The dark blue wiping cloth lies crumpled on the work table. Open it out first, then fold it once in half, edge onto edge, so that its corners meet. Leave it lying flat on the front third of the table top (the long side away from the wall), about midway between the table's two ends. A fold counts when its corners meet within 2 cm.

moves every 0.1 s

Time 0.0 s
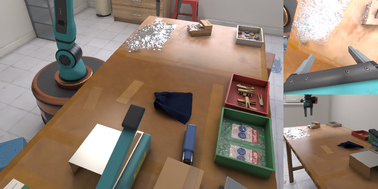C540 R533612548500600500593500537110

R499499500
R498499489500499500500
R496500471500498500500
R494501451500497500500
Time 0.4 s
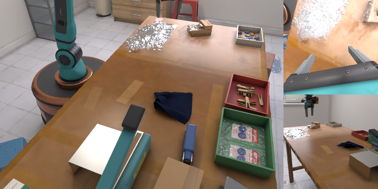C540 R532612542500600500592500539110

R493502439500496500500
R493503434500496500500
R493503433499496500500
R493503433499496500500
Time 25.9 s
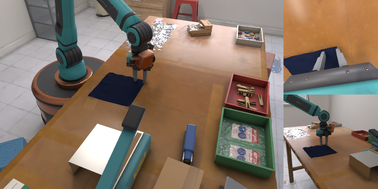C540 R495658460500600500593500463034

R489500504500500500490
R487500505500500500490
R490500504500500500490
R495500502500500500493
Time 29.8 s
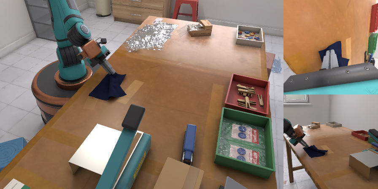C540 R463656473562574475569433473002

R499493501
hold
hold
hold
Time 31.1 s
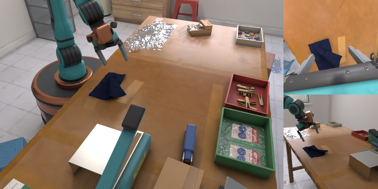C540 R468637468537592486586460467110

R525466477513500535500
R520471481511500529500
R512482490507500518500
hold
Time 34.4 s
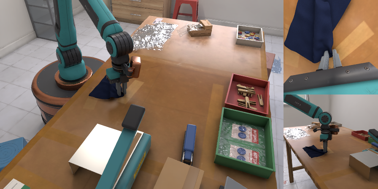C540 R475658438498600499589503545014

R499501501500500500500
R500501501500500500497
hold
R499501501500500500505
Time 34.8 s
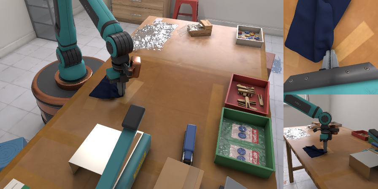C540 R475658438498600498589503545003

hold
hold
hold
hold
R499499501500500500495
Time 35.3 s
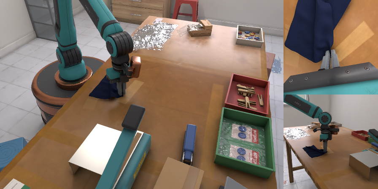C540 R475658438498600498589503545006

R499498501500501499500
R498494501501504496500
R495488500502508492500
R493483500502510490500
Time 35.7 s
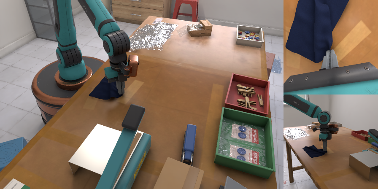C540 R474656438503600500592497540002

R492481500502511489500
R490482501502512489500
R487483500502512488500
R484485500503512488500
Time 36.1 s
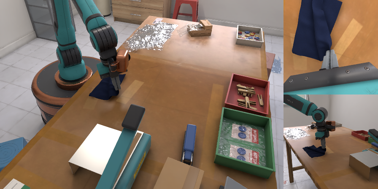C540 R470650438517599501595483526002

R481486500503512489500
R479489500503512489500
R478491500503512489500
R476493500504512489500
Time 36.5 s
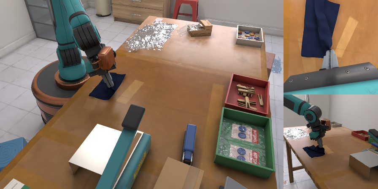C540 R463647438531595501595469511002

R476496500505512490500
R476499500505512490500
R477502500505512490500
R477505500505512489500
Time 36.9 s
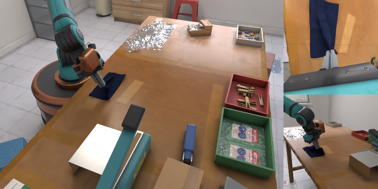C540 R456647438541591501591459497002

R478507500506511489500
R480509500506511490500
R483510500507510490500
R486510500507510491500
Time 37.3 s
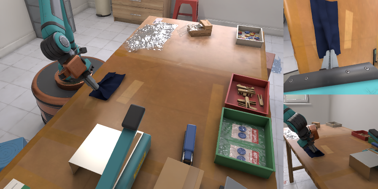C540 R448651437554584502582447480002

R489510500506509491500
R492509500506508492500
R493508501506508492500
R494507501506507492500
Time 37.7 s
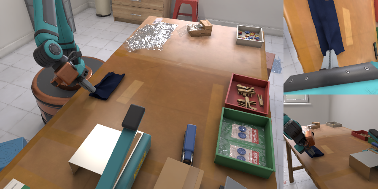C540 R445654437563578502574441467002

R495506501505506493500
R497504501503504495500
R499501500
hold
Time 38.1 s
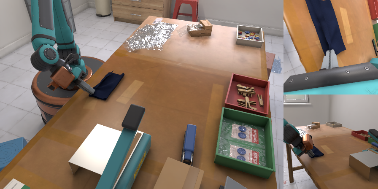C540 R444656437567574502569438462002

hold
R500498501500500500516
R500496501
R500495502
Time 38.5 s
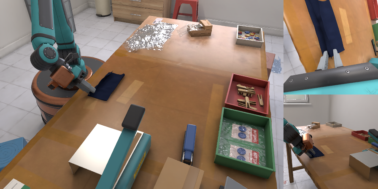C540 R444655437568574502569438462018

R500496501
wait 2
R500499501
hold
R500497501500500500540
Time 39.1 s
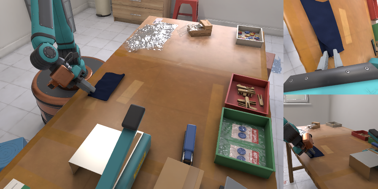C540 R444654437567574502569438462018

R498483502500500501540
R497468504500500503540
R504465512500500509540
R514467520499500515540
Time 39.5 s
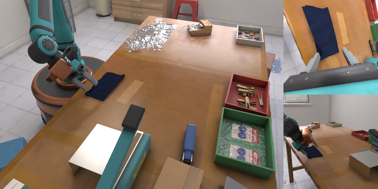C540 R443646438565576502571441462084

R524474527499500519526
R526479529499500520500
R527481529499499521500
R526481528499499521500
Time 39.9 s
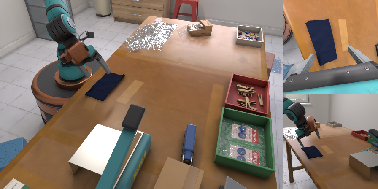C540 R452638448544590501583459462110

R526481528499499521500
R525481528499500520500
R526481529499500520500
R525480528500500520500
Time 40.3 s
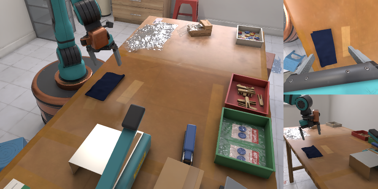C540 R461632458520598500591482463110

R522482525500499518500
R517485520500499515500
R510491512
R504495506500500504500
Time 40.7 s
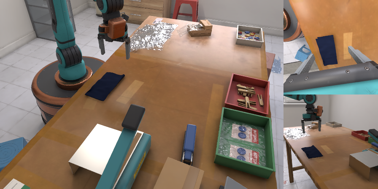C540 R469626465500600500593500464110

hold
R499499501
hold
hold
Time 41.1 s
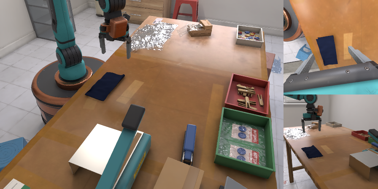C540 R469626465499600500593500464110

hold
hold
hold
hold
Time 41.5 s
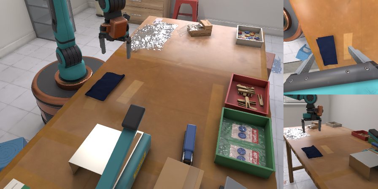C540 R469626465500600500593500464110

hold
hold
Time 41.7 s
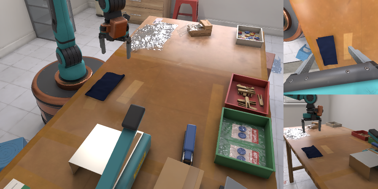C540 R469626465500600500593500464110

hold
hold
hold
hold
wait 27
done
